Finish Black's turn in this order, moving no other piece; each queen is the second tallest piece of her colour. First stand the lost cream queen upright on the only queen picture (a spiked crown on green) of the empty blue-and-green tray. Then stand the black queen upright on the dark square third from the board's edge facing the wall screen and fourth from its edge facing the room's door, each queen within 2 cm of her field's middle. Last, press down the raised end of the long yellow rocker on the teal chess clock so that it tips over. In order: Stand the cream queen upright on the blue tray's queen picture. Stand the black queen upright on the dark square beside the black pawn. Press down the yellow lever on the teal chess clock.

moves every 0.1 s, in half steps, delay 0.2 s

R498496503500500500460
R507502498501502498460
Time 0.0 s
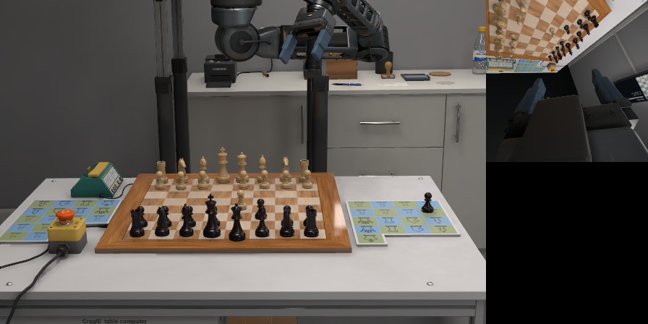C516 R537574718461569439572482433094e597577822

R522512492501504496460
R542526482502508491500
R560540476503512487460
R572556473505518481463
R580566474506522477500e500518484
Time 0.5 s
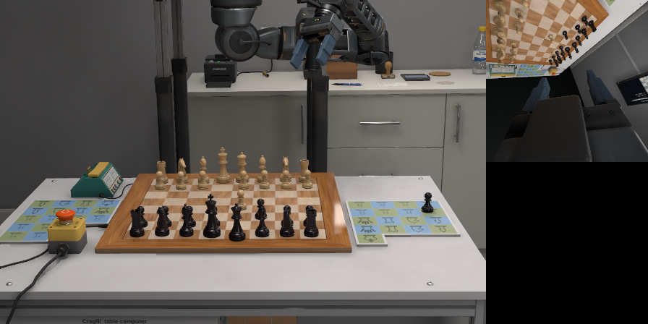C516 R547581714462573444566478428062e597581821

R583574479507524475500e500514490
R581578488507524475500
R573578494506520477500
R563574501505518478500
R549562506505512484500
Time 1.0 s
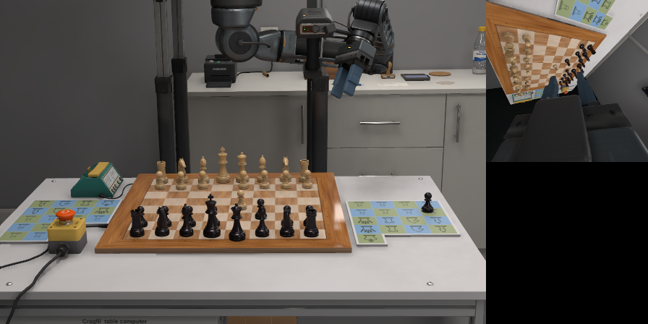C516 R566599709467583455546472416038e597587817

R533544506503508490500e497512508
R519524505e498504506
hold
hold
hold
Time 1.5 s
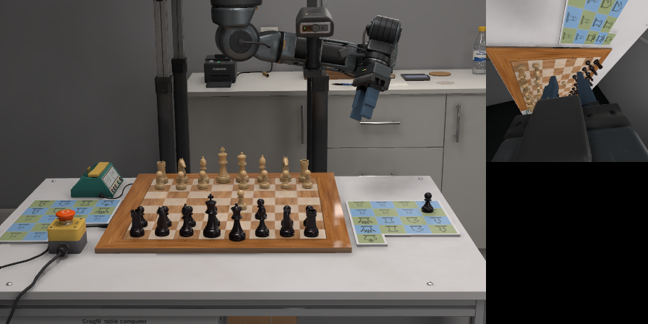C516 R574610710471586459538471412038e596590819

hold
hold
hold
R495494503
R495492503
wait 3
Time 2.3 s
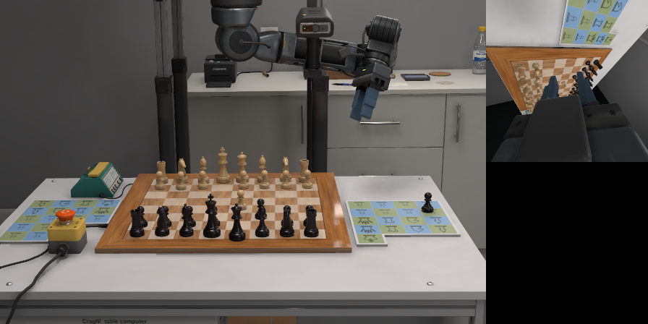C516 R574610710471586459538471412038e596590819

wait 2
R498498503e499496502
hold
Re498494503
R499498502e496494502
Re496490502
Re496490502
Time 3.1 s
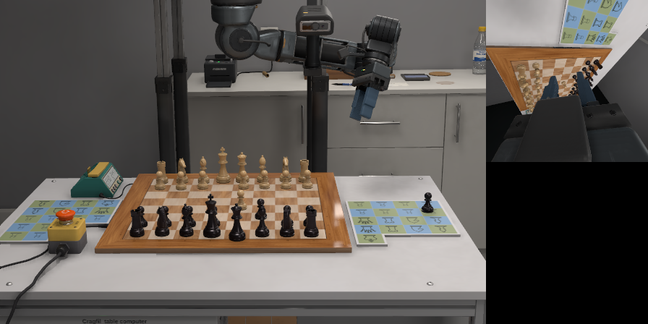C516 R574610710471586459538471412038e596589819

Re495490503
Re495486503
R498498503e493486505
Re493484505
Re492484504
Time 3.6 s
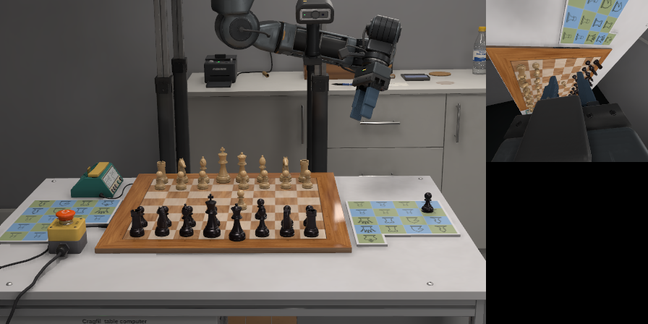C516 R574610710471586459538471412038e594586820

Re492484504
Re492484504
Re492484504
R499496502e492482504
Re490482503
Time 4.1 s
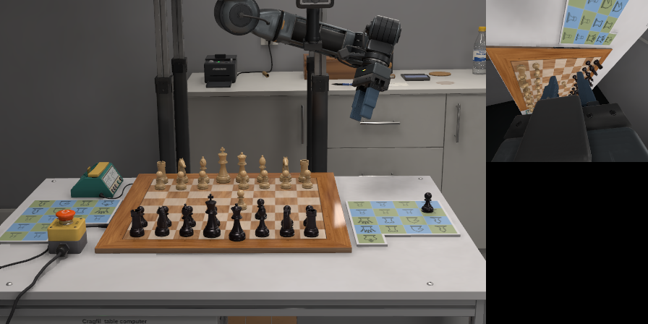C516 R574610710471586459538471412038e592582822

Re490482503
Re490482503
Re490482503
Re490480503
Re490480503
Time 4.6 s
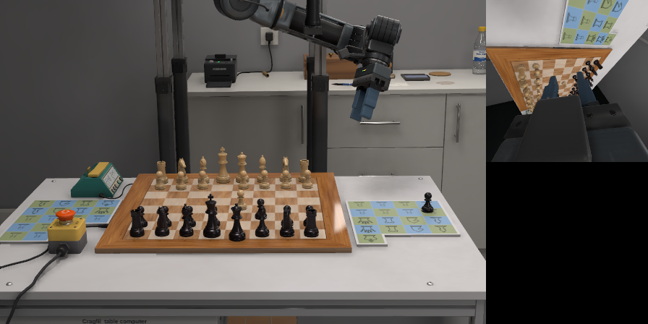C516 R574610710471586459538471412038e590577823

Re490480503
Re490480503
Re490480503
Re489480501
Re489478501
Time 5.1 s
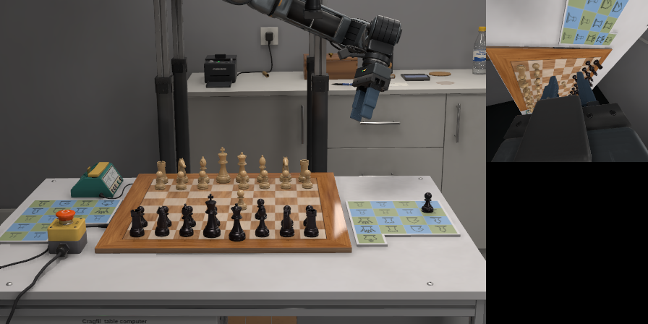C516 R574610710471586459538471412038e587572823

Re489478501
Re492482501
Re494486501
R498494503
Re497492500
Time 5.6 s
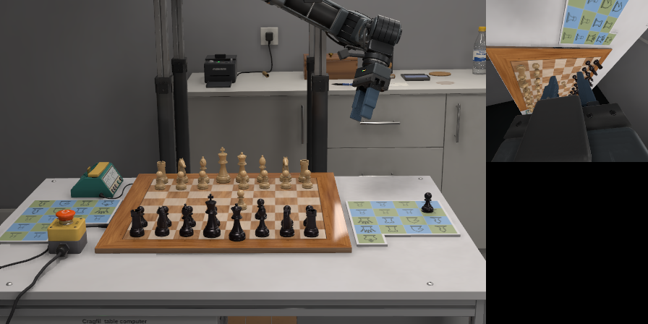C516 R574610710471586459537471412038e585567824

hold
hold
hold
hold
hold
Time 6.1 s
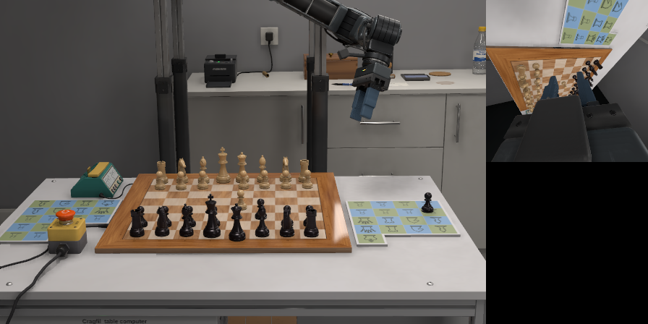C516 R574610710471586459538471412038e584566824

Re492510497
Re482526494
Re478536493
R495498503501500498500e478538493
R481504505501502496500
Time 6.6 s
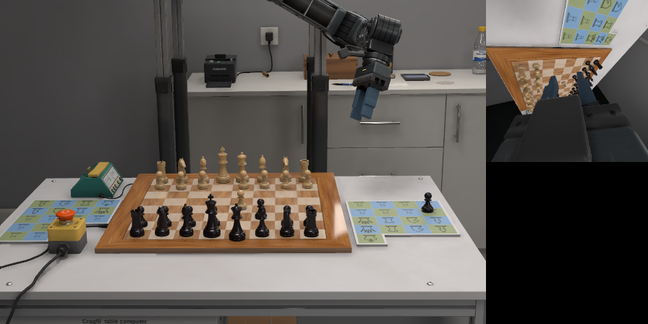C516 R574610710471586459538471412038e581570823

R462510506501506493500
R439520510504512485500
R420524514506518479500
R412526517509524476500
R413526520507526475500e505496481
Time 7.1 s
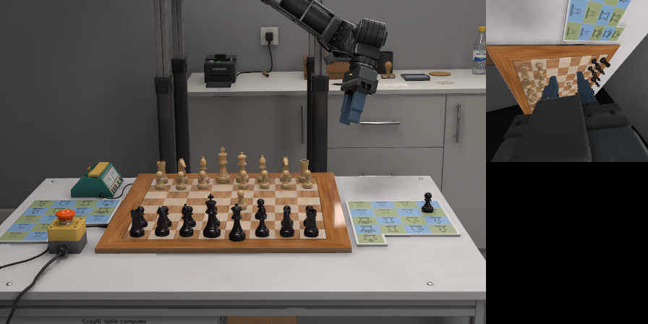C516 R560615712477591464525470408038e578576822

R417524521508526473500
R421520522508526473500
R426516523508526473500
R427516524510526472500
R429514525510528472500
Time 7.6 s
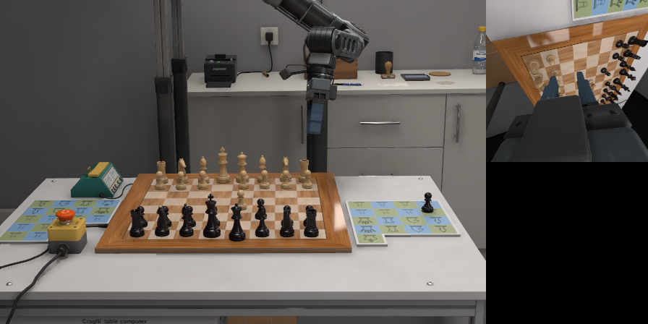C516 R542621717491596474498473404038e579575815

R429512525508528473500
R429512528508526473500e482518445
R425512530508526473500e468536444
R418510532510526472500e461542436
R417508534508526471500
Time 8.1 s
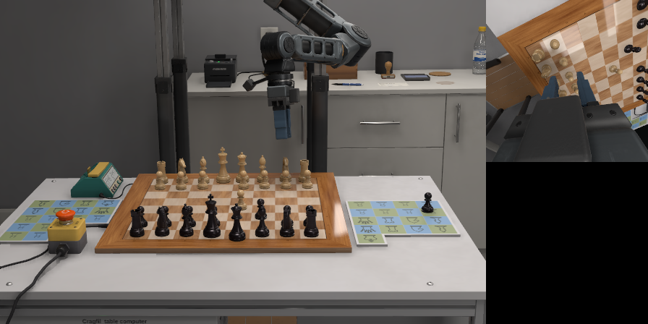C516 R523625723510598481469485406038e577578801

R417506537507524475500
R419504538506520479500e469506414
R438502530504514485500e481490418
R457500522503510490500e488482432
R480500512e496488463
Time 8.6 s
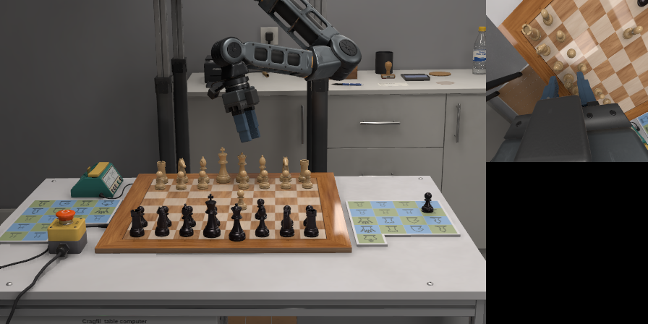C516 R504627732526595483450498413038e568582781

R491498505
hold
hold
hold
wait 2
R502498501
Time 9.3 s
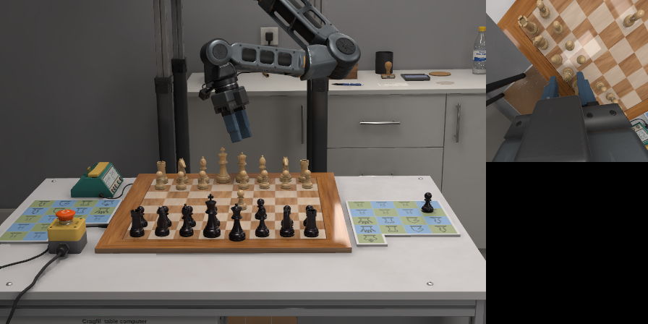C516 R501628733527595483448500414038e568580776

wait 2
R499498502
hold
R499506502
R500520503
R503540502502500501500
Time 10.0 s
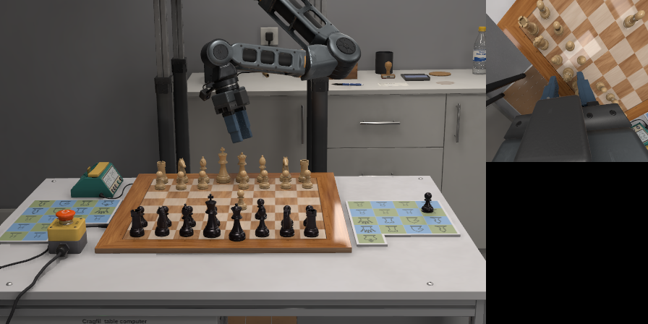C516 R501628733527595483448500414038e568580776

R503556502
R502558501
R500548503e496504505
R499536504500500500462
R499526502
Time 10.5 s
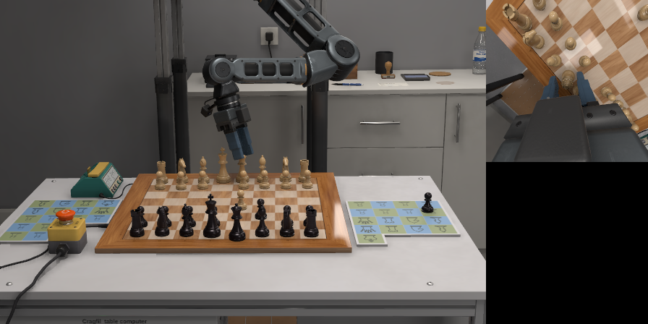C516 R502642733527595484448500414038e568582779

R499516502
R499506502
hold
hold
hold
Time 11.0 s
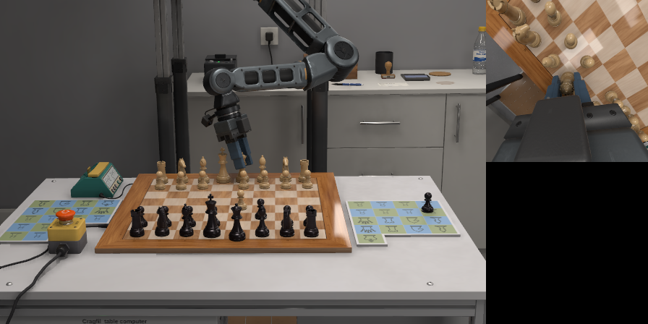C516 R502646733527595484448500414023e567583780

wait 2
Re495510509
Re486526530
Re477540548
Re471544553
Re467542551
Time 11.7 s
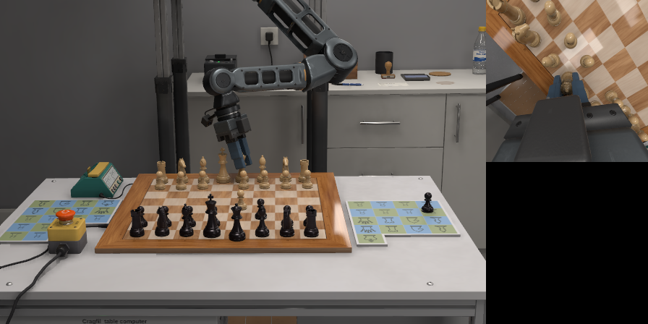C516 R502646733527595484448500414022e565587786

R499490502e473532537
R499478502e486516517
R499464502500508500500
R499456502500522500500
R498452499500532500500
